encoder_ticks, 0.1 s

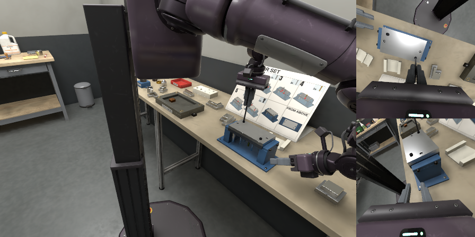R joints 68 42 -111 69 -52 52 -161, 407 -165 68, -40 72 -57, 92 28 -28, 26. L joints 119 10 -133 116 -45 11 -132, 383 50 192, 0 0 -100, -63 77 0, 5. Torso joints 915. Base. Camera -7 -592 510, 13 86 -49, 99 -15 1
2827,2528,786,2828,1460,2644,222,26,3404,2163,531,3368,1538,2175,551,5,915,0,0,2048

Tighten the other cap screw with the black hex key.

2827,2529,785,2828,1461,2645,221,26,3370,2191,570,3365,1486,2157,811,4,915,0,0,2048
